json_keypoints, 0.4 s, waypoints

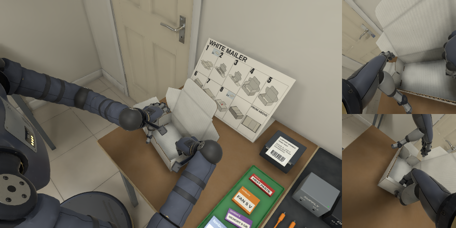R 519 -156 844, 3 3 -100, 6 100 3, 0, tips 16 38 121, 17 55 121, 6 46 60, -10 43 56, -22 41 51. L 504 -1 887, 14 7 -99, -86 -49 -16, 96, tips 15 34 109, 21 -127 109, 4 -128 111, -13 -128 107, -30 -123 86. Base. Camera 245 -478 1569, 37 55 -75, 84 -55 1
{"right": {"points": [515.8, -159.5, 964.3, 518.2, -166.3, 844.1, 519.5, -146.4, 844.6], "thumb": [15.9, 37.7, 120.9], "index": [16.9, 55.3, 121.4], "middle": [6.3, 45.9, 60.3], "ring": [-9.9, 43.0, 55.7], "little": [-21.7, 41.3, 51.3]}, "left": {"points": [486.5, -8.6, 1006.0, 453.8, -29.2, 878.4, 553.3, 27.7, 896.5], "thumb": [14.7, 33.6, 108.8], "index": [20.9, -126.7, 109.3], "middle": [3.9, -127.6, 110.8], "ring": [-12.5, -128.0, 107.3], "little": [-30.2, -122.7, 85.7]}, "base": [0.0, 0.0, 0.000]}

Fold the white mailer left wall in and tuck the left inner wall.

{"right": {"points": [518.1, -161.5, 939.6, 517.3, -169.3, 819.4, 518.6, -149.3, 819.8], "thumb": [19.8, 65.3, 107.4], "index": [21.3, 32.3, 109.6], "middle": [6.3, 44.8, 62.7], "ring": [-10.0, 43.2, 55.3], "little": [-21.3, 41.3, 51.4]}, "left": {"points": [486.6, 18.0, 1045.7, 452.7, 2.8, 917.7, 560.5, 41.1, 937.1], "thumb": [14.6, 28.2, 113.9], "index": [20.8, -121.2, 114.5], "middle": [4.0, -121.7, 116.0], "ring": [-12.5, -120.5, 113.1], "little": [-28.6, -117.3, 91.8]}}
